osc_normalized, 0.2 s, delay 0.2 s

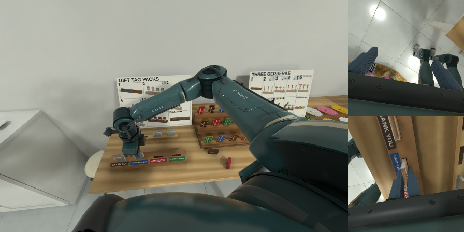R 411 -25 75, 1 0 -100, 92 -38 1, 8. L 352 378 213, 0 0 -100, 0 -100 0, 110. Base. Head -28 42. Camera 103 -39 536, 65 -35 -67, -47 -88 0

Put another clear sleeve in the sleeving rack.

[0.000, 0.000, 0.000, 0.000, 0.000, 0.000, 1.00, 0.000, 0.000, 0.000, 0.000, 0.000, 0.000, -1.00, 0.000, 0.000, 0.000, 0.000, 0.000]
